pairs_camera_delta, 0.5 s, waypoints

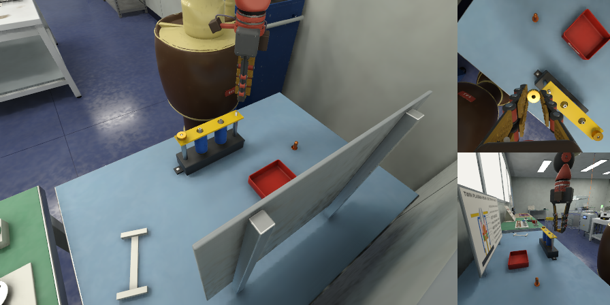R 39 -174 638, -5 65 76, -17 74 -65, 23. Camera 1377, 4 -64 -76

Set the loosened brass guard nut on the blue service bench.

position x=+19 y=-25 z=+48 rotation rx=-0.8 ry=+14.9 rz=+17.3 grip=-9
